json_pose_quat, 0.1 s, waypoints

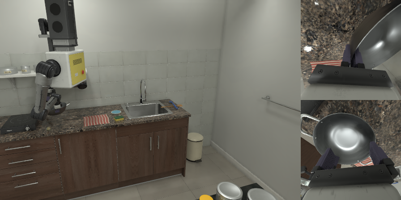R 370 -280 261, 0 0 -100, 0 -100 0, 94. L 260 -170 169, 27 -33 -91, 58 -69 42, 7. Base. Camera -850 1578 892, 10 -94 -31, -99 -11 0
{"right": {"position": [0.370, -0.280, 0.261], "rotation": [0.000, -1.000, 0.000, 0.000], "gripper": 0.094}, "left": {"position": [0.260, -0.170, 0.169], "rotation": [0.203, 0.918, 0.334, 0.071], "gripper": 0.007}, "base": [0.000, 0.000, 0.000]}

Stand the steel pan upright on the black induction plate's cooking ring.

{"right": {"position": [0.369, -0.280, 0.261]}, "left": {"position": [0.263, -0.170, 0.174], "rotation": [0.216, 0.915, 0.333, 0.077], "gripper": 0.000}, "base": [-0.001, 0.000, 0.000]}
